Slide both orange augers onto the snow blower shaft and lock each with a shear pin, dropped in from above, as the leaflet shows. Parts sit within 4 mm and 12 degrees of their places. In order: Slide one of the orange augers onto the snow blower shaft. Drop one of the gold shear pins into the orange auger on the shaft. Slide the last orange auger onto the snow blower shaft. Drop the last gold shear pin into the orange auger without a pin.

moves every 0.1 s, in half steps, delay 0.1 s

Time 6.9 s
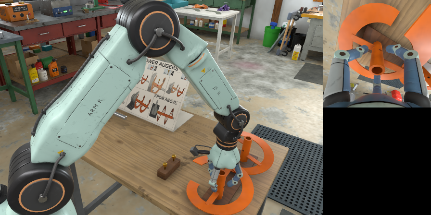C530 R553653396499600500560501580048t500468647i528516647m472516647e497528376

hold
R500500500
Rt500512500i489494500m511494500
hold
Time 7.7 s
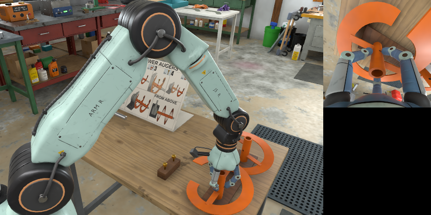C530 R553654396499600500560500580024t500481645i517509645m481511646e498528376

Rt500517492i479488487m524486485
Rt500516492
R500490500i479488487
R500480500m524486485
R500460500t500518491i477488486m525485484
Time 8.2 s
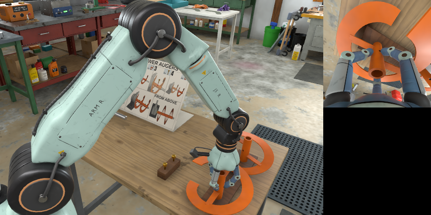C530 R553654396499600500560501580023t500481645i516509645m482511646e497528376

R500440500t500521489i474486483m528483481
R500432500t500523487i471485479m531482477
R500450500t500524486i470484478m532481476
R500472500
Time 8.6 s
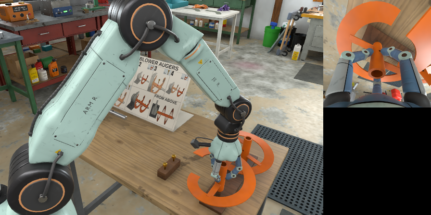C530 R553642396500600500560500580022t500482645i516509645m482511646e491522373

R500486500500500500500i471484479m531481477
hold
hold
hold
R500486500t500523487i471485480
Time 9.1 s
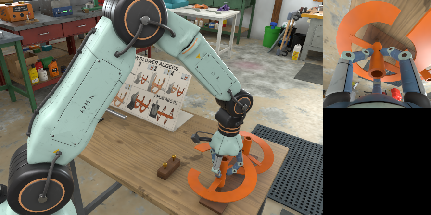C530 R553640396500600500560500580022t500482645i516509645m482511646e491522373

R500474500
R498458500502500502500
R493448505505500505500
R483450517511500514500
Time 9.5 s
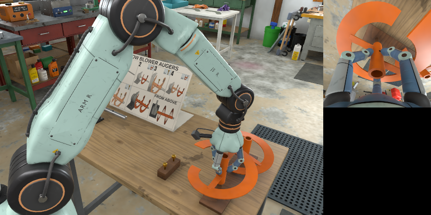C530 R553636396499600501560500580022t500482645i516509645m482510646e489520372

R470462526516500522500
R465472532519500527500i472485480m531483478
R461478535522500531500
R458486538524500532500
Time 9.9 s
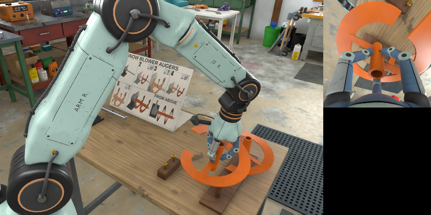C530 R546627403482597513560500580022t500482645i515509645m481510646e488519370

R458490538524500530500
R458496538522500531500
R456498540522500533500
R456500540524500530500
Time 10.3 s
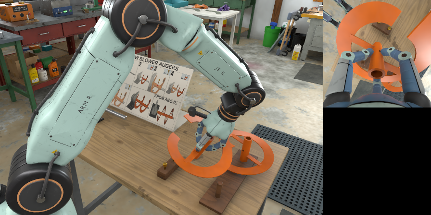C530 R537626411464589527560500580022t500482645i515509645m481510646e491522371

R454500540524502532500
R454500540524502532500
R454500540524500532500
R454502540524500530500t500522487i474485481
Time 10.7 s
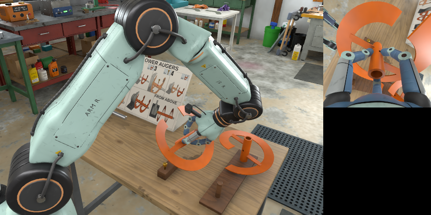C530 R527626420445573541561500580022t500482645i515509644m481510646e497526373

R456502540522500531500
R454502540524500532500
R454502540524500532500
R452502541524500530500
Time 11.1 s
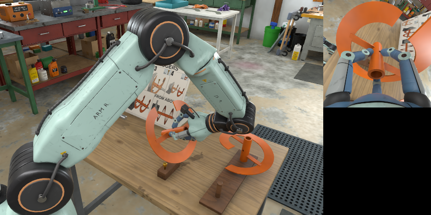C530 R516626431430548553560500580022t500482645i514510644m480510646e504534378

R452502541522500531500t500523487i474484481m534483477
R454502538522502531500
R454504540522502531500
R456508538521500527500
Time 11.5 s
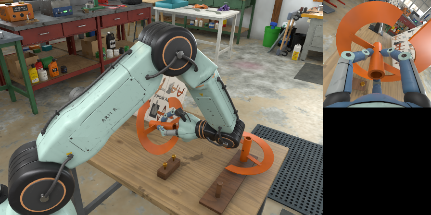C530 R506626440422522559561500580022t500482645i514510644m480510646e508543385

R457516534518500523500
R462526529513500518500
R468536526508500513500t499522487i475483482m534484476
R473544521505500507500
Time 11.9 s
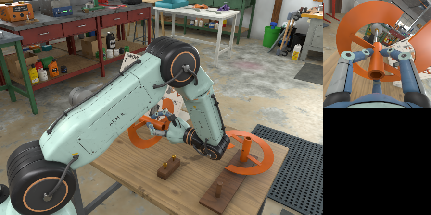C530 R497630448420502560560500580022t500482645i514510644m480510646e511554392

R475546519
R475532519
R474518517t499522487m534483475
R478506512
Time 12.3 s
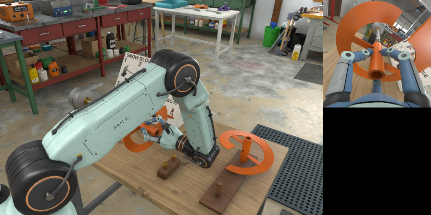C530 R492639452420500560560500580022t500482645i514509644m481511646e511560397

R487500508
R495498505
hold
hold
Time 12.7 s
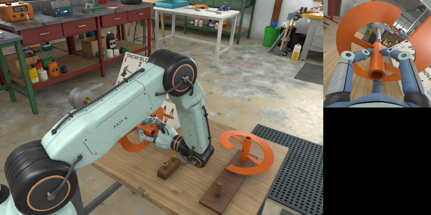C530 R489639454420500560560500580022t500482645i515509644m481511646e510560399

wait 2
R494494503
R489492506502502498500
R482490513501502496500
R477486518501502496500
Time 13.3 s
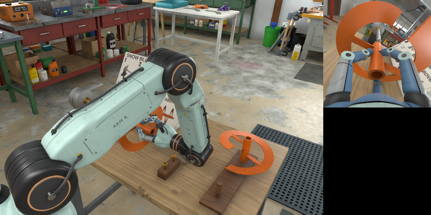C530 R488639455421500561561499579022t500482645i515509644m481511646e509559399

R477486518501502496500
R478490516501500496500
R482494513502500498500
R486496511t499523487i474484481m535483474
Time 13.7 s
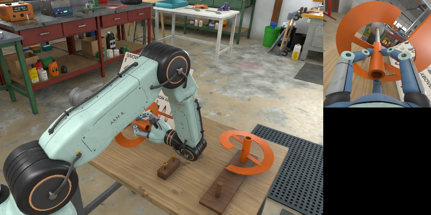C530 R483637459421502561561497579022t500482645i515509644m481511646e505555401

R489498508
hold
R498498500t499522487m534482475
Rt499522487
